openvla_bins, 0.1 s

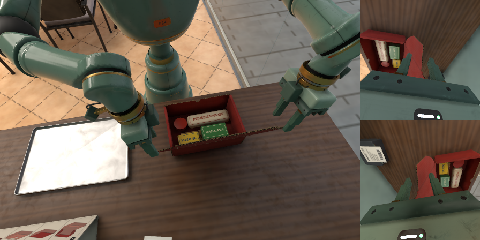R -69 58 471, 24 60 76, -17 -75 64, 46. L 268 -2 488, -9 66 75, 16 75 -64, 43. Base. Camera 1482, -5 -50 -86

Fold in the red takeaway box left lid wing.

129 132 133 129 128 128 114 127 132 132 128 128 128 100 128 128 128
